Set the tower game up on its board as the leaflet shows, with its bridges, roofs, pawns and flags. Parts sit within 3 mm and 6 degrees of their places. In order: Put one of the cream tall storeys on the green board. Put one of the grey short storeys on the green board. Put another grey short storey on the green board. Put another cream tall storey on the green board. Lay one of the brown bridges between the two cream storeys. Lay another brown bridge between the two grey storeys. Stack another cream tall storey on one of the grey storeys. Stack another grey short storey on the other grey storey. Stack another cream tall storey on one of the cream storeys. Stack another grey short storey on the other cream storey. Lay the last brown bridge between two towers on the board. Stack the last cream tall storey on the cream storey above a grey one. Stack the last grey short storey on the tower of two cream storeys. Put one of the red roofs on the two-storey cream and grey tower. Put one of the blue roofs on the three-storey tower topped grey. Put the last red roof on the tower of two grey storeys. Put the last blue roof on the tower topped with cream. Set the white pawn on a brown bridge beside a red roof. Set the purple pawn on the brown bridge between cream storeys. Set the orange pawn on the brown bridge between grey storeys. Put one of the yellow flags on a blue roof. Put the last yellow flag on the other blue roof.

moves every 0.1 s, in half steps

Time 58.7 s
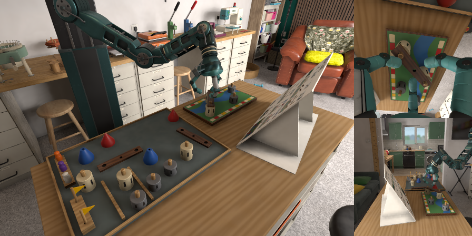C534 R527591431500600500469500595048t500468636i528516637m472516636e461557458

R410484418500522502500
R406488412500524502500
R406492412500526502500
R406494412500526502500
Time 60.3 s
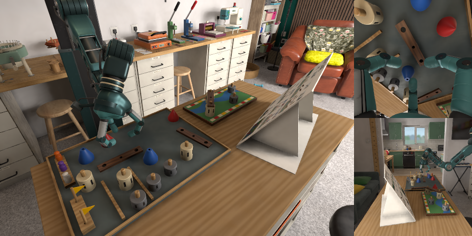C534 R451591360500600501537499593048t500468636i528516637m472516636e426571420

R490510490
R494506494
hold
hold
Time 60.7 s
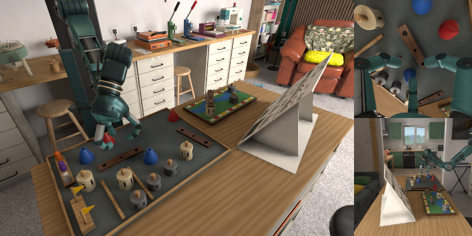C534 R450593359500600500538500593048t500468636i528516637m472516636e425571420

hold
R500514500
R500530500
R498554500
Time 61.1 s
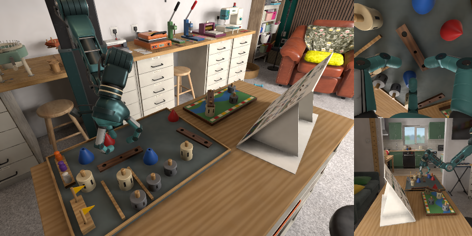C534 R450597359500600500538500593048t500468636i528516637m472516636e424573421

R498570500
R498572502
R500560500
R500540500
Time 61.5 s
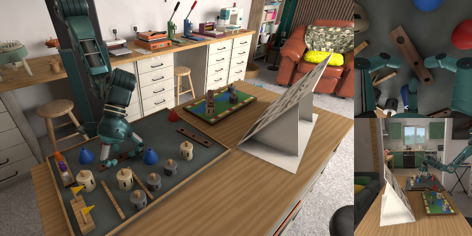C534 R450611359500600501538500593048t500468636i528516637m472516636e421577425

R500524500
R500512500
hold
hold
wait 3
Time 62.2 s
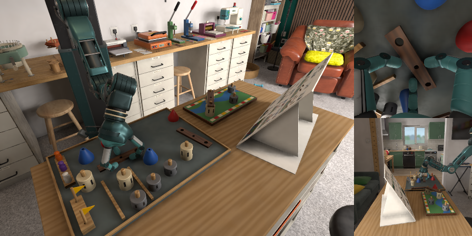C534 R450613359500600500538500593048t500468636i528516637m472516636e421578426

R500502500t500504500i496497500m504498500
hold
Rm504498500
Rt500505500i496497500m504498500
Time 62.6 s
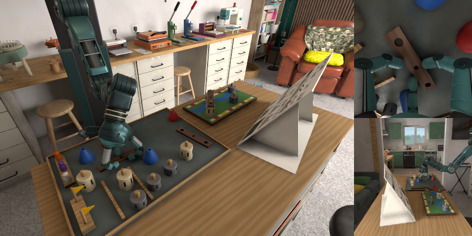C534 R450614359500600500538500593040t500472636i524514637m476514636e421578426

Rt500505500i496497500m504498500
Ri500500499m504498500
R500502500t500498500i500500499m505497500
hold
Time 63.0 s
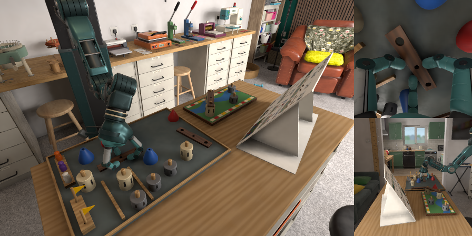C534 R450614359500600500538500593036t500474637i525514637m479512637e421578426

Rm505497500
Rt500501499i498499499m501499499
R500502500t500504498i495497498m504498497
Rt500506498i494496497m505497496
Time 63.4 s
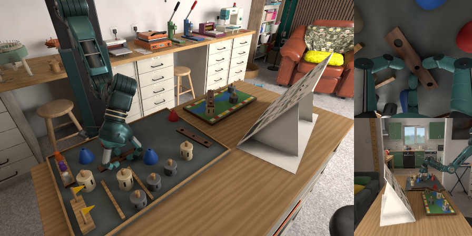C534 R450614359500600500538500593035t500474636i525514636m481511637e421578426

R500502500
hold
hold
Rt500502499
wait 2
R500490500
R500472502
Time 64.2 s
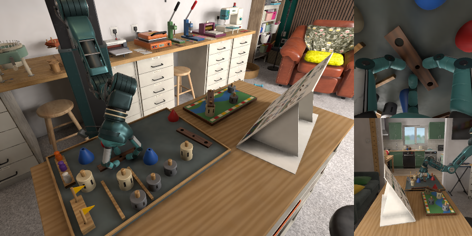C534 R450612359500600500538500593033t500476636i525514637m482511636e421578426

R512442505498496500500
R527420513498492500500i495497497m503499498
R553412526500486500500t500500499i495497498m502499499
R578420536500482500500
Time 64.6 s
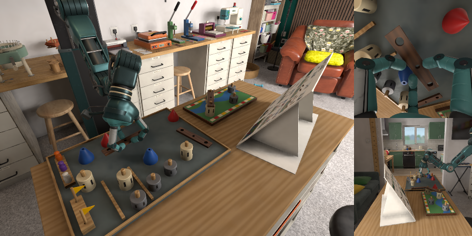C534 R458596363500600499531501595033t500476635i525514637m482510636e426574424

R598434545500476500500
R609450551502472500500
R613466553502472500500t500500501
R613474553500472500500
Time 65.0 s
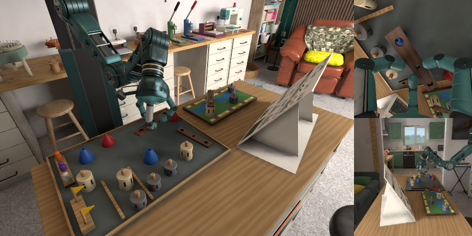C534 R478587373500600500514500599033t500476635i525514637m482511636e439566426

R602482549500474498500
R588488544500478498500t500501500
R562494531500484498500
R537496516500492498500
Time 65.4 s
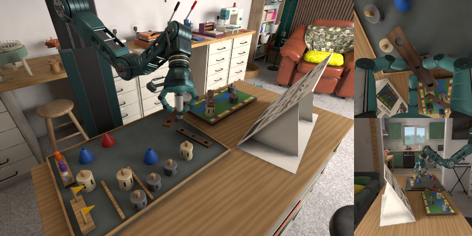C534 R498584382500600499496501600033t500476636i525514637m482511636e449560431

R516498505500496498500
R508500502
hold
hold
hold
